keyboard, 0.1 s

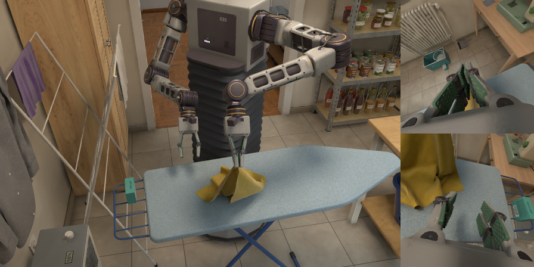R -75 926 1124, 2 71 -71, -100 1 -3, 55. L 98 755 863, 2 74 -67, -100 0 -2, 2. Camera 1917, -2 59 81, 100 3 0

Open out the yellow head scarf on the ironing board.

R> d3 f2 s5 q1 L> z2
